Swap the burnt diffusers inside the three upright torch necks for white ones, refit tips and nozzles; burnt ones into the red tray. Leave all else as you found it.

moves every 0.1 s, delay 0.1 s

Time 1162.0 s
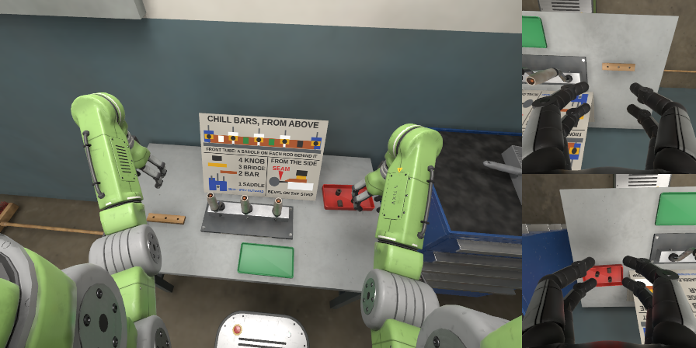C555 R577654334500600500400500509039t518473646i518528646m482528647r482473646e556613263 L412647352501600500400501509059t519537647i518463647m482463647r482537647e437610283 E505555

L494500498
hold
hold
hold
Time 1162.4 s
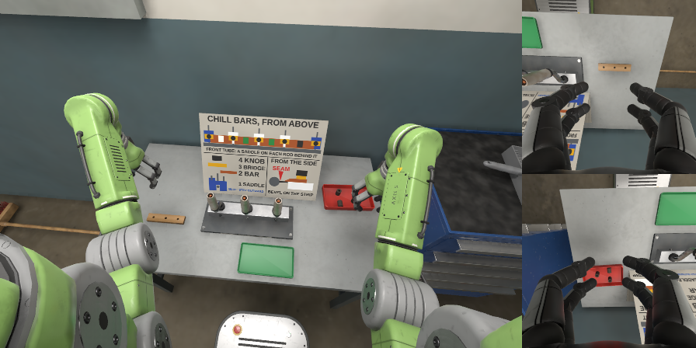C555 R577654334500600500400500509039t518473646i518528646m482528647r482473646e556613263 L409647352501600500400501509059t519537647i518462647m482462646r482538647e436610284 E505555

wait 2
L501500499
hold
L501499499
hold
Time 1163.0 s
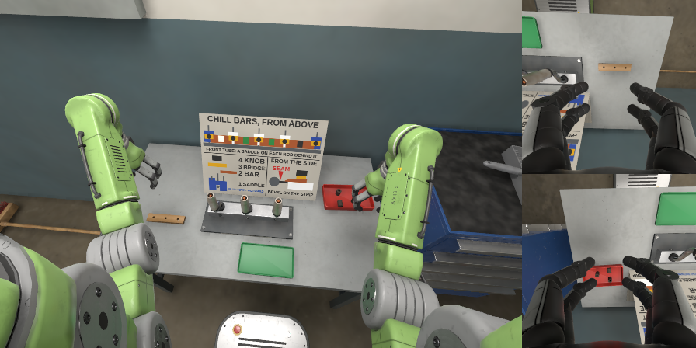C555 R577654334500600500400500509039t518473646i518528646m482528647r482473646e556613263 L409648352500600500400500509059t519537647i518462647m482462646r482538647e436610284 E505555

hold
hold
hold
hold
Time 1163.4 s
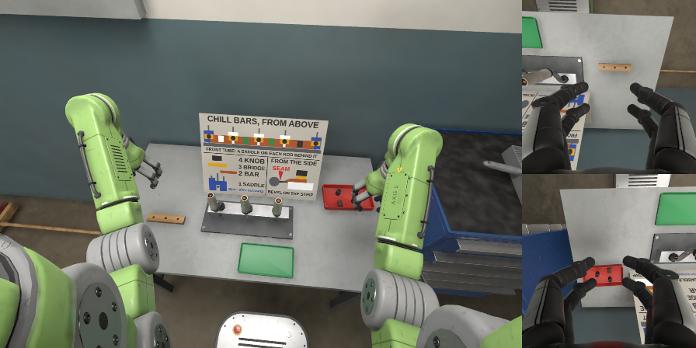C555 R577654334500600500400500509039t518473646i518528646m482528647r482473646e556613263 L410648352500600500400500509059t519537647i518462647m482462646r482538647e436610284 E505555

hold
hold
hold
hold
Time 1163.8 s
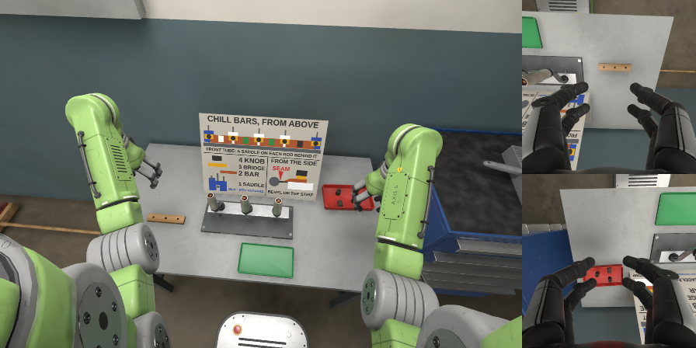C555 R577654334500600500400500509039t518473646i518528646m482528647r482473646e556613263 L410648352500600500400500509059t519537647i518462647m482462646r482538647e436610284 E505555

done
